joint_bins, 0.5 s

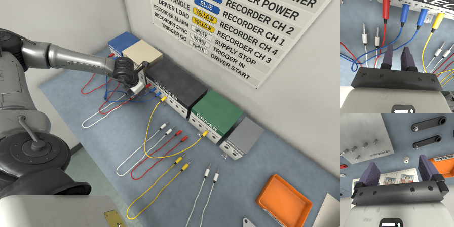R joints 8 84 -23 122 76 -81 35, 356 -446 957, 0 0 -100, 0 100 0, 94. L joints 40 90 -67 120 -113 58 42, 367 474 921, 21 2 -98, 8 -100 0, 22. Torso joints 381. Base. Head 50 62. Camera 201 49 1511, 30 36 -88, 77 -64 0

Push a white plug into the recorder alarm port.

128 128 128 128 128 128 128 255 119 147 123 101 158 98 77 61 128 128 128 128 128 128
